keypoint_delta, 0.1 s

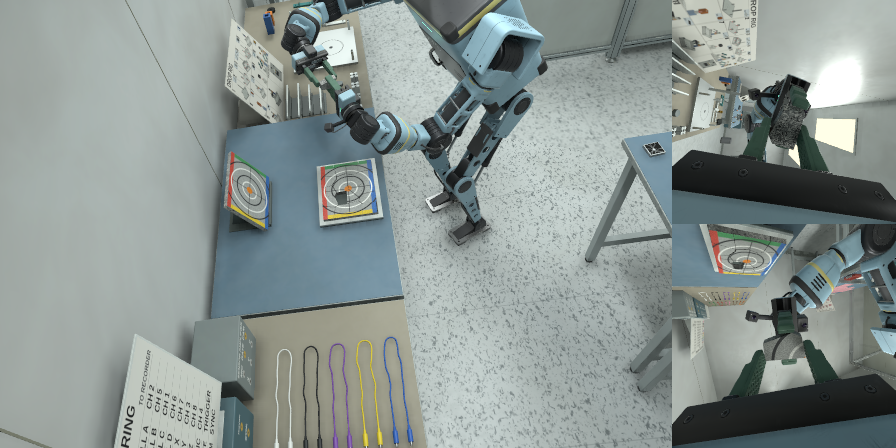R -194 1045 1322, 49 19 -85, 85 12 52, 53. L -180 1057 1310, -49 -19 85, 9 -98 -17, 36. Base. Camera 2158, -12 80 58, 99 15 0

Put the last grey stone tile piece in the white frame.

R500500500509501506491498495 L500500500499509502501490499
